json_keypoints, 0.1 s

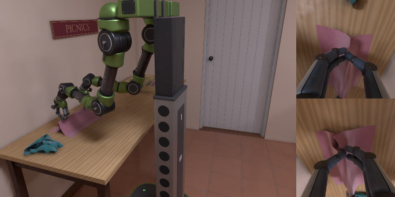R 624 -124 97, 2 0 -100, -100 3 -2, 0, tips 0 -7 145, 12 7 147, -12 8 147. L 620 110 98, 2 0 -100, 100 4 2, 0, tips 0 6 145, 12 -6 146, -12 -6 147. Base. Camera -497 1124 726, 40 -85 -34, -91 -41 -3
{"right": {"points": [621.7, -123.8, 217.0, 633.7, -124.2, 97.2, 613.7, -123.6, 96.9], "thumb": [0.0, -7.2, 145.1], "index": [11.5, 7.4, 147.2], "middle": [-11.5, 8.4, 146.8]}, "left": {"points": [618.3, 110.5, 217.9, 630.4, 110.9, 98.1, 610.4, 110.0, 97.7], "thumb": [0.0, 6.3, 144.5], "index": [11.5, -6.0, 146.5], "middle": [-11.5, -5.6, 147.0]}, "base": [0.0, 0.0, 0.000]}

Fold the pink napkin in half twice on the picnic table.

{"right": {"points": [619.8, -124.1, 237.2, 632.6, -124.0, 117.5, 612.6, -123.5, 117.0], "thumb": [0.0, 7.4, 138.1], "index": [11.5, -6.0, 141.1], "middle": [-11.5, -3.9, 141.8]}, "left": {"points": [617.0, 112.2, 237.1, 629.7, 112.2, 117.3, 609.8, 111.4, 116.9], "thumb": [0.0, -6.0, 138.6], "index": [11.5, 5.1, 141.6], "middle": [-11.5, 6.3, 141.0]}, "base": [0.1, 0.1, 0.000]}
